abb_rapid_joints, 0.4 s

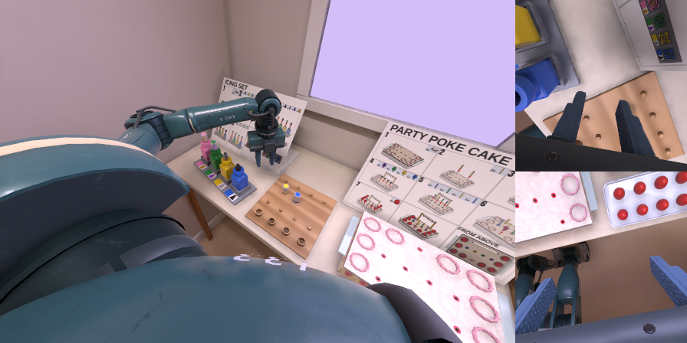R joints 96 87 -70 127 -73 111 -137, 300 -361 293, 0 0 -100, 0 -100 0, 110. L joints 61 57 -61 101 -105 97 -90, 458 302 121, 0 0 -100, 77 -64 0, 37. Torso joints 404. Base. Head 38 46. Camera 93 50 533, 55 43 -72, 62 -79 0
T_ROB_R: MoveAbsJ [96.3,87.0,-69.9,127.0,-73.1,110.6,-136.8], vmax, fine, tool0;
T_ROB_R: g_MoveTo 110.0;
T_ROB_L: MoveAbsJ [61.0,56.6,-61.0,101.3,-104.5,97.0,-89.7], vmax, fine, tool0;
T_ROB_L: g_MoveTo 36.5;
Set_torso [404.0];
Set_base [0.0,0.0,0.0];
Set_head [38.0,46.1];

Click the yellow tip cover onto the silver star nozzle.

T_ROB_L: MoveAbsJ [59.3,45.1,-65.2,98.6,-110.6,94.9,-81.6], vmax, fine, tool0;
Set_base [0.0,-0.2,0.0];
Set_head [37.9,46.1];
